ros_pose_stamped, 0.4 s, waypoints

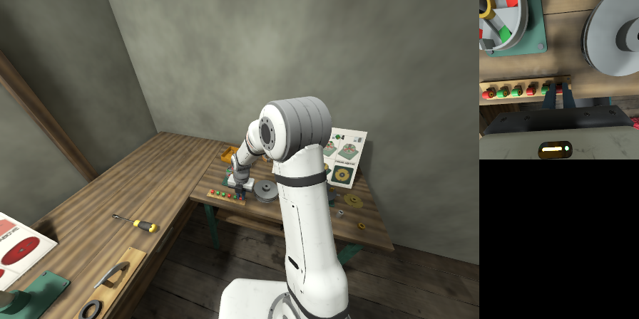R 493 181 33, 0 0 -100, -22 -98 0, 12. Base. Camera 9 156 662, 77 5 -63, 7 -100 0
pose: {position: {x: 0.4927, y: 0.1806, z: 0.0334}, orientation: {x: -0.994, y: 0.109, z: 0.000, w: 0.000}}
gripper: {position: 0.0119}
base: {forward: 0.0000, left: 0.0000, turn_left: 0.000}

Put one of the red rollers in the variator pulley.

pose: {position: {x: 0.5078, y: 0.1860, z: 0.0900}, orientation: {x: -0.986, y: 0.168, z: -0.001, w: 0.001}}
gripper: {position: 0.0000}
base: {forward: 0.0001, left: 0.0000, turn_left: 0.000}
